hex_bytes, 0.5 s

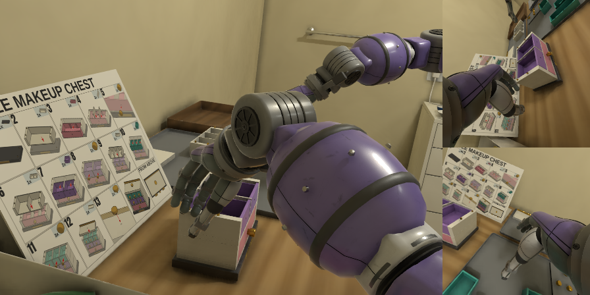R 141 287 943, -18 96 -22, -96 -11 27, 96, tips 15 -12 123, 21 106 124, 4 106 125, -13 107 122. L -12 295 559, -39 92 3, 14 9 -99, 36, tips 15 -21 124, 21 -73 125, 4 -72 125, -13 -72 121. Base. Camera 426, 3 32 95, 100 -9 0

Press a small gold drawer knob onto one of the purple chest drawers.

2716FD7828C79B187C0008008008008008008008008008008008008008117FA80F8838497A59F3800800800800800800800800800800800800800800800
